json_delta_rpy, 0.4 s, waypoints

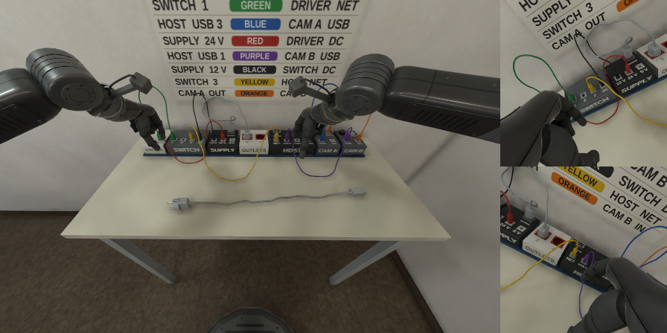R 558 -141 178, 0 18 -98, 100 -6 -1, 87, tips 15 -6 124, 23 93 126, 6 98 125, -10 40 66, -21 39 60. L 559 264 185, 0 -14 -99, -100 -9 1, 25, tips 15 -19 124, 15 -74 126, 6 -44 74, -10 -40 66, -22 -40 59. Base. Head 0 35. Camera 164 2 467, 71 0 -70, 0 -100 0

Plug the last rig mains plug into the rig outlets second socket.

{"right": {"position": {"x": -20.6, "y": -92.5, "z": -17.6}, "rotation": {"roll": -6.3, "pitch": 0.0, "yaw": 2.5}, "grip": 0.62, "thumb": {"thumb_x": 0.3, "thumb_y": 12.1, "thumb_z": -0.2}, "index": {"index_x": 0.0, "index_y": -16.3, "index_z": -0.4}, "middle": {"middle_x": -0.1, "middle_y": -18.7, "middle_z": 0.0}, "ring": {"ring_x": 0.0, "ring_y": 0.1, "ring_z": -0.4}, "little": {"little_x": 0.5, "little_y": 0.0, "little_z": 0.5}}, "left": {"position": {"x": -41.3, "y": -26.1, "z": -14.6}, "rotation": {"roll": 15.2, "pitch": 1.5, "yaw": 0.3}, "grip": 0.27, "thumb": {"thumb_x": 0.1, "thumb_y": 1.6, "thumb_z": 0.0}, "index": {"index_x": -0.1, "index_y": -0.8, "index_z": 0.0}, "middle": {"middle_x": -0.2, "middle_y": -0.1, "middle_z": -0.1}, "ring": {"ring_x": 0.0, "ring_y": 0.0, "ring_z": 0.1}, "little": {"little_x": 0.1, "little_y": 0.0, "little_z": 0.1}}}
